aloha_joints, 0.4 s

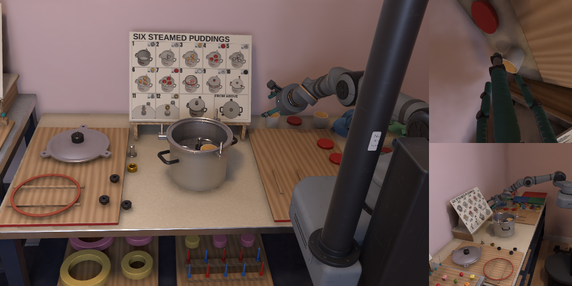R joints 49 -62 90 36 -43 3 133, 873 47 72, 77 16 -62, -60 -13 -79, 74. Torso joints 803. Base. Camera -600 474 864, 83 -12 -54, -10 -99 7
[0.847, -1.087, 1.575, 0.631, -0.752, 0.049, 2.315, 0.58, 0.803, 0.000, 0.000, 0.000]

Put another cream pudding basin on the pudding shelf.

[0.783, -1.015, 1.627, 0.582, -0.746, 0.042, 2.309, 0.58, 0.803, 0.000, 0.000, 0.000]
